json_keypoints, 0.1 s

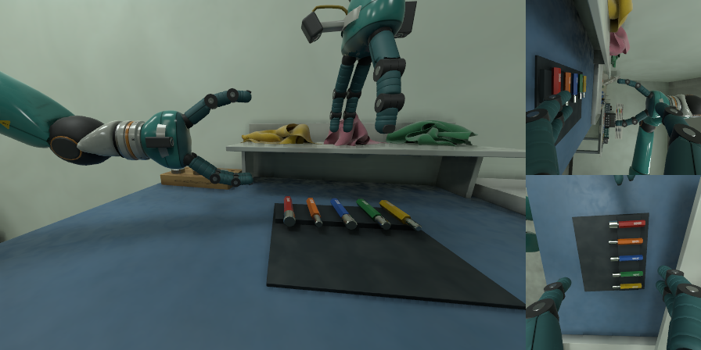R 476 21 1029, 0 0 -100, 95 31 0, 122, tips 0 -69 146, 12 70 147, -12 69 147. L 449 192 1000, 54 -84 0, 0 0 100, 118, tips 0 68 146, 12 -67 147, -12 -67 147. Base. Head 24 14. Camera 188 38 1016, 89 40 -25, 41 -91 0
{"right": {"points": [475.7, 21.1, 1148.9, 408.3, -0.8, 1028.9, 543.0, 43.4, 1028.9], "thumb": [0.0, -69.3, 146.1], "index": [11.5, 69.7, 147.2], "middle": [-11.5, 69.2, 147.2]}, "left": {"points": [384.1, 292.5, 1000.7, 449.0, 191.3, 1069.4, 449.0, 191.8, 931.3], "thumb": [0.0, 68.4, 145.8], "index": [11.5, -66.8, 147.0], "middle": [-11.5, -66.8, 146.8]}, "base": [0.0, 0.0, 0.000], "head": [0.420, 0.248]}

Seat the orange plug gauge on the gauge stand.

{"right": {"points": [479.8, 31.6, 1131.9, 416.3, 11.6, 1011.9, 543.1, 52.1, 1011.9], "thumb": [0.0, -67.3, 145.1], "index": [11.5, 65.7, 146.1], "middle": [-11.5, 65.2, 146.2]}, "left": {"points": [383.7, 293.4, 1000.7, 448.6, 192.3, 1060.6, 448.6, 192.7, 940.1], "thumb": [0.0, 59.4, 145.8], "index": [11.5, -55.8, 147.0], "middle": [-11.5, -55.8, 146.8]}}
